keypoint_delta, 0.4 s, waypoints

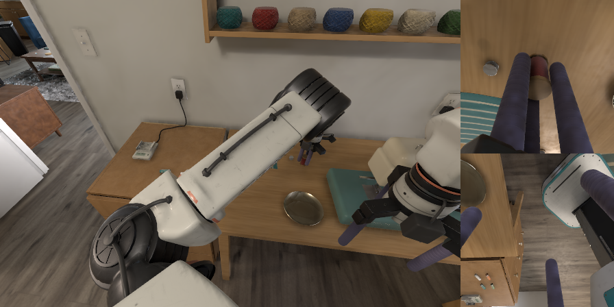R 283 383 168, 0 100 0, 61 0 -79, 116. L 331 629 620, 0 100 0, 30 0 -95, 26. Camera 690, 0 69 73, 100 0 0

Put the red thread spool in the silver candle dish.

R500500499500499500500500500 L481498416492500525507500475
